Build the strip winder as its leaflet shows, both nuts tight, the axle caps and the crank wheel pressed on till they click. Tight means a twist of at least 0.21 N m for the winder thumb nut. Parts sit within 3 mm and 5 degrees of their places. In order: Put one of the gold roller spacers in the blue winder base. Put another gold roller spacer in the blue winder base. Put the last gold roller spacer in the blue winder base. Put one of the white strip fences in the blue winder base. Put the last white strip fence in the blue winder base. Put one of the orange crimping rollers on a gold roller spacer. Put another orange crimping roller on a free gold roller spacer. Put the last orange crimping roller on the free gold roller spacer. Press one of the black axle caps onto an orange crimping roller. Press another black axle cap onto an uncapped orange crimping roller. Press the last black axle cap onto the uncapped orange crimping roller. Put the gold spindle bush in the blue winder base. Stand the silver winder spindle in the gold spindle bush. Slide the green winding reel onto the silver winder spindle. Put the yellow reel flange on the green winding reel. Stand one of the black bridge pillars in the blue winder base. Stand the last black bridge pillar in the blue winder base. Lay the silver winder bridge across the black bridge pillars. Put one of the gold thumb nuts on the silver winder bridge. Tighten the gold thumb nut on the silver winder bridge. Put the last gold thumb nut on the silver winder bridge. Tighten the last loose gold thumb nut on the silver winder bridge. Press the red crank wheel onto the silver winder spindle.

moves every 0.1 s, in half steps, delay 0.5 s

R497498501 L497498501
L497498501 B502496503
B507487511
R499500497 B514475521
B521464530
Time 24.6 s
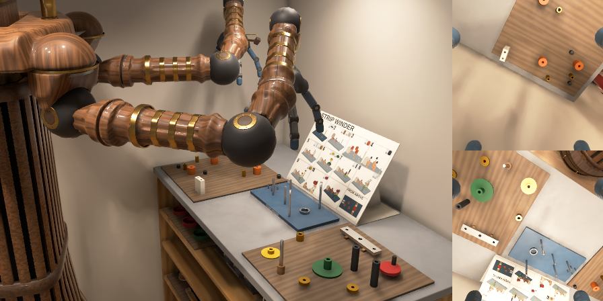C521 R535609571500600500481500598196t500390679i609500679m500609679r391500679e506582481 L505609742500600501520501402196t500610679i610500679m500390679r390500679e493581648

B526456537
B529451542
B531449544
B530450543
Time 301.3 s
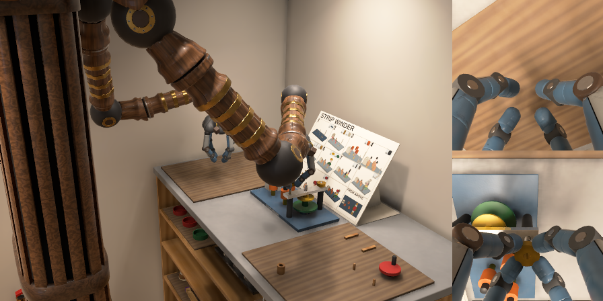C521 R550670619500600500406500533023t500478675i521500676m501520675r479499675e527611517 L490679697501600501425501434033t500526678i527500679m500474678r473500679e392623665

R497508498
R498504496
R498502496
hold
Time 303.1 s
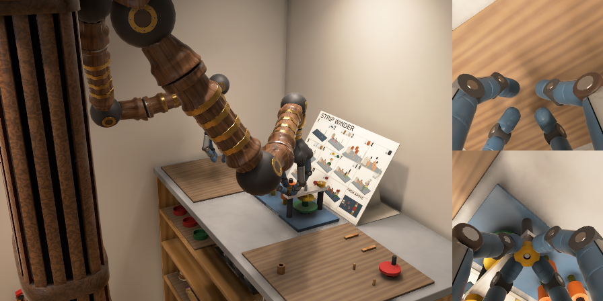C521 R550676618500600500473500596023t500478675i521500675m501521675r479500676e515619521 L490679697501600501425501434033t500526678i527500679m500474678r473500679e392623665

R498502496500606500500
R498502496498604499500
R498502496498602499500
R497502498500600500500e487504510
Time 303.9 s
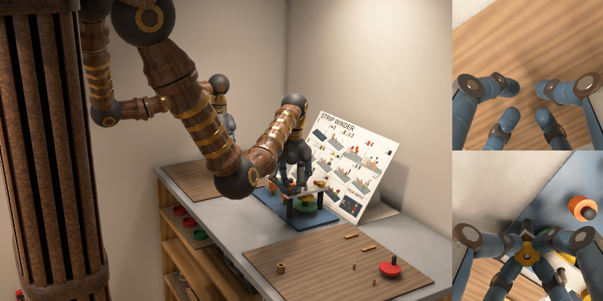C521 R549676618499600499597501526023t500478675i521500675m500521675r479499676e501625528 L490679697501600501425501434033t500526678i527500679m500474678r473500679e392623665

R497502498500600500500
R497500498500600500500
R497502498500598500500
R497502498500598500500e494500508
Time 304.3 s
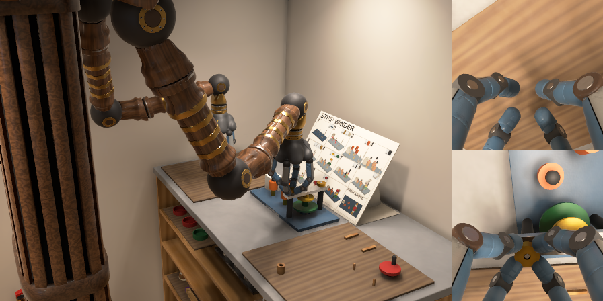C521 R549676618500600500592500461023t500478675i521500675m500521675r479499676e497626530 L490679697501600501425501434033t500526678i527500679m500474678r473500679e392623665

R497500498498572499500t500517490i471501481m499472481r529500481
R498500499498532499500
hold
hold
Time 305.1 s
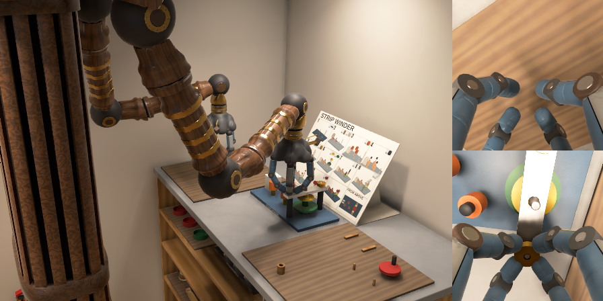C521 R549676619499600500479500402023t500478675i521500675m500521675r479499676e492627534 L490679697501600501425501434033t500526678i527500679m500474678r473500679e392623665

R497498498t500498500i501500500m500501500r499500500
R498496496500492500500
R500494497502458501500i500500499
R498494499503420500500
R498494499501404498500i499500499r500500499
R500494497500402500500t500501500m500499499
R500494497500400500500
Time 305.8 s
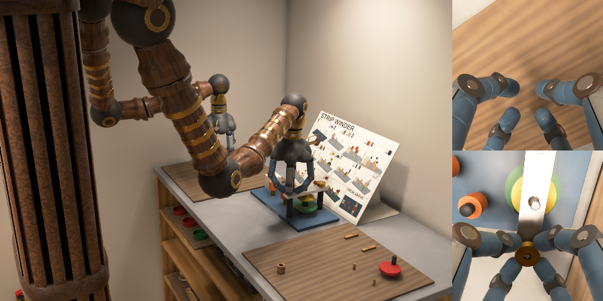C521 R549676619500600500479500402028t500476676i523500676m501523676r477500676e492627534 L490679697501600501425501434033t500526678i527500679m500474678r473500679e392623665

R498494499500400500500i498499499e525492492
R500494497500402500500m500499499
R500494497502402501500m500498499
R500496497502402501500m500499499
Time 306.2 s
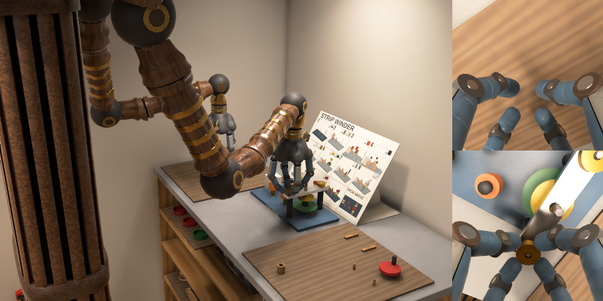C521 R549675619500600500529500404029t500475676i524501676m500524676r476500676e494627532 L490679697501600501425501434033t500526678i527500679m500474678r473500679e392623665

R500498497500402500500i500500501
R500498497500400500500m500500501e530488491
R500498497499398502500i501500501m500501501r499500501
R500498497500398500500t500499500i502500500m500502501r498500501
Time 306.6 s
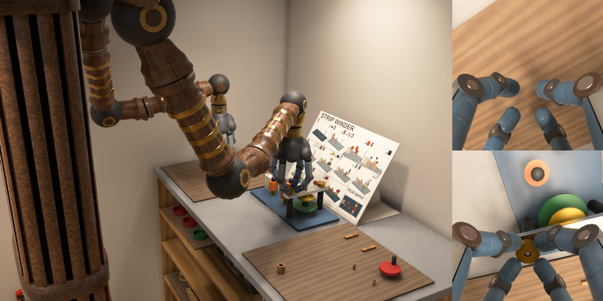C521 R549674618500600500587500450028t500476676i523500675m500524675r476500675e498626530 L490679697501600501425501434033t500526678i527500679m500474678r473500679e392623665

R498500496500398500500t500496502i505500502m500504502r496500502
R498498496500398500500t500495502i506500502m500505502r495500502e534486486
R500498497500396500500t500495502i505500502m500505502r495500502
R500498497500396500500i504500501m500504501
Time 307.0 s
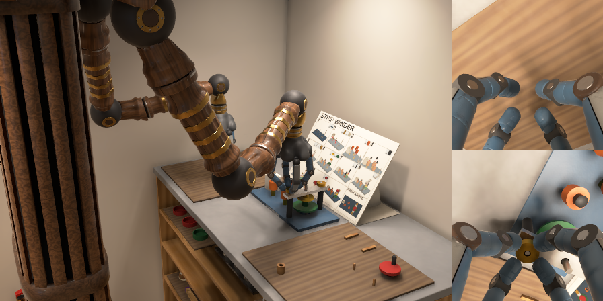C521 R549674618500600500597500524027t500476676i523500676m500523675r476500675e502624527 L490679697501600501425501434033t500526678i527500679m500474678r473500679e392623665

R498498496500398503500t500498501m500503501
R500498497500398503500t500498501m500502501
R500498497500396500500r499500501e546474488
R500498497500392500500
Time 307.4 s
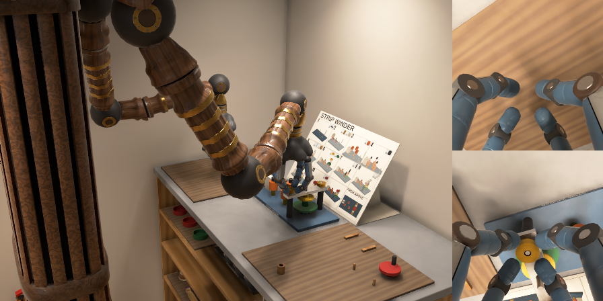C521 R549674618500600499560500580032t500474677i526500677m500526676r474500677e507622524 L490679697501600501425501434033t500526678i527500679m500474678r473500679e392623665

R500498497502392501500
R498498496502392501500
R498498496500392500500
R500498497500392500500e552458493
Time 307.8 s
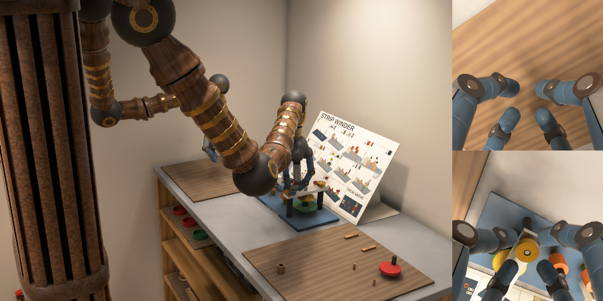C521 R550674618500600500475500597041t500470678i531500678m500530678r470500678e514619521 L490679697501600501425501434033t500526678i527500679m500474678r473500679e392623665

R498498499502392501500
R500498497500392503500
R500500497499392502500
R500502497500394500500
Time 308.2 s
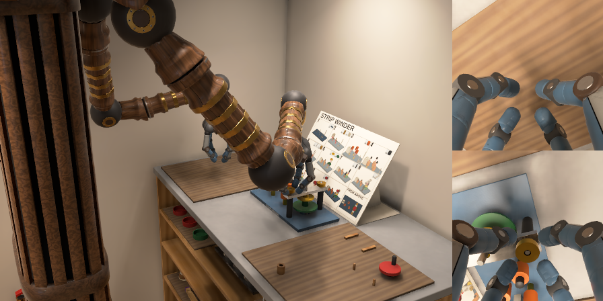C521 R550674619501600500412500547042t500469679i531500678m500531678r469500679e524613517 L490679697501600501425501434033t500526678i527500679m500474678r473500679e392623665

R500502497502420501500t500505500i496500500m500496500r506500499
R498500496502464501500
R498500496502492501500t500505500m500496500r505500500
Rt500505500i496500500m500496500r504500500
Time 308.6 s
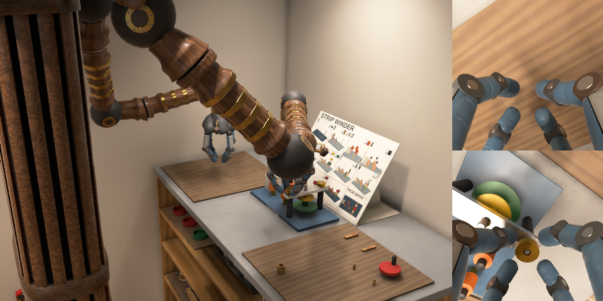C521 R549674619500600500406500466042t500469679i531500678m500531678r469500679e534604515 L490679697501600501425501434033t500526678i527500679m500474678r473500679e392623665

Ri496500500m500496500r504500500
Ri496500500m500496500
R498500499500524500500t500503498i497500498m500496498r504500498
R500500497500566500500t500507496i492500495m500491495r510500495
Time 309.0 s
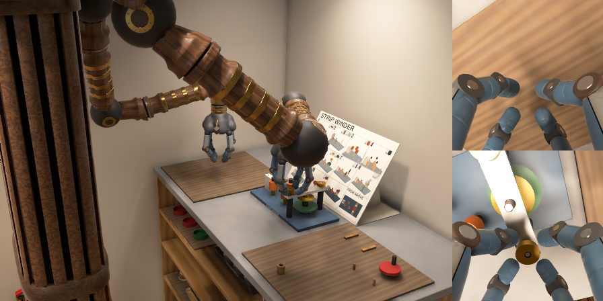C521 R549675619500600500439500421036t500472679i529500679m500528679r473500679e540598515 L490679697501600501425501434033t500526678i527500679m500474678r473500679e392623665

R498500496500596500500t500508496i490500495m500489494r512500494
R498498496500606500500t500508496i489501495m499488494r512500494
R498498496498608499500t500510494i485501492m499484491r516500491
R497498498498610499500t500511494
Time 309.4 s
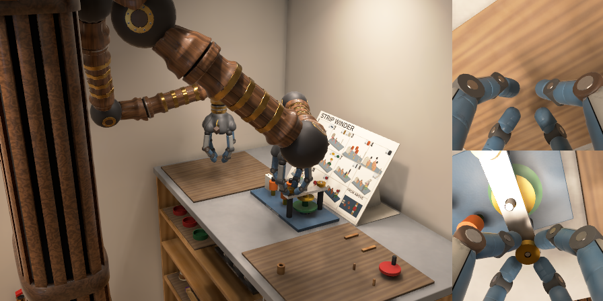C521 R549675619500600501439500421028t500476679i524500679m500524679r476500679e540598514 L490679697501600501425501434033t500526678i527500679m500474678r473500679e392623665

R497498498500610500500e460530514
R497498498500608500500i485501491m499484491r517499490
R497498498498608499500t500511494i484501491
R497498498498608499500
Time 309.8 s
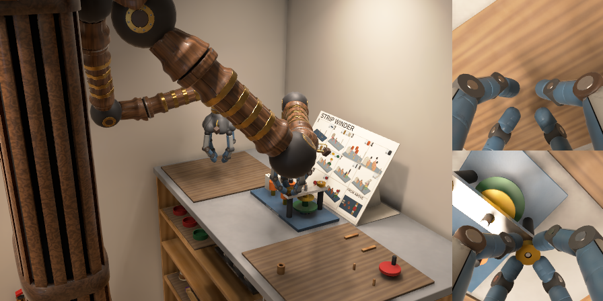C521 R550675619500600501404500472024t500478678i523499677m501522677r479500678e533606515 L490679697501600501425501434033t500526678i527500679m500474678r473500679e392623665

R497498498498608499500t500512494m499483491r518499490
R497496498498606499500
R498496499501604498500
R498498499501602498500e475514516
